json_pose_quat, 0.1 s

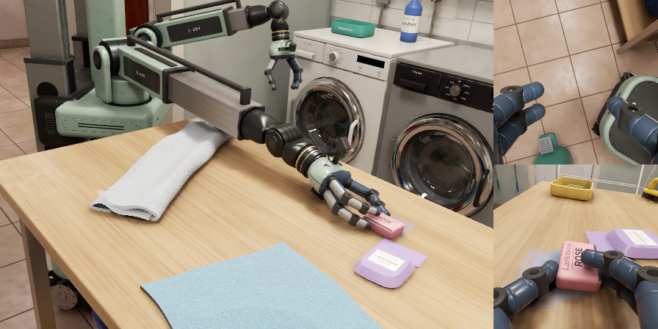R 695 -831 20, 68 -69 -25, -67 -72 18, 27, tips 0 -24 145, 12 13 143, -12 29 147. L 530 31 3, 16 -30 -94, -89 -46 0, 60, tips 0 39 145, 12 -38 147, -12 -37 147. Camera 508 -1603 452, -5 91 -42, 100 8 5
{"right": {"position": [0.695, -0.831, 0.020], "rotation": [0.287, 0.753, -0.237, 0.543], "gripper": 0.027, "thumb": [0.000, -0.024, 0.145], "index": [0.012, 0.013, 0.143], "middle": [-0.012, 0.029, 0.147]}, "left": {"position": [0.530, 0.031, 0.003], "rotation": [0.090, 0.842, -0.511, 0.150], "gripper": 0.060, "thumb": [0.000, 0.039, 0.145], "index": [0.012, -0.038, 0.147], "middle": [-0.012, -0.037, 0.147]}}

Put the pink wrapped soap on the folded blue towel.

{"right": {"position": [0.687, -0.833, 0.018], "rotation": [0.287, 0.753, -0.238, 0.542], "gripper": 0.012, "thumb": [0.000, -0.011, 0.141], "index": [0.012, 0.012, 0.143], "middle": [-0.012, 0.009, 0.141]}, "left": {"middle": [-0.012, -0.038, 0.147]}}
